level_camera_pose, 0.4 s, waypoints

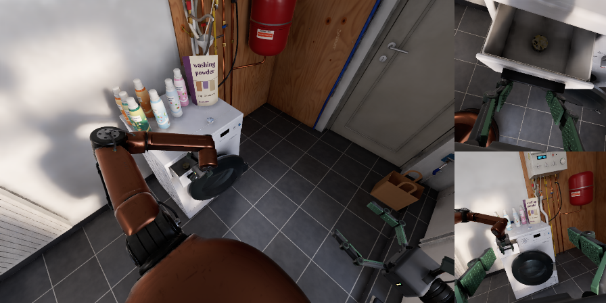R 353 523 178, -51 7 86, 86 -6 51, 138. L -153 854 517, -28 91 29, 72 0 69, 70. Camera 1650, 0 79 62, 100 0 0
R588631294449507586586494551138 L462714379472591529572500569070

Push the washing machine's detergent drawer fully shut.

R588631295 L448713394470590532572499569070
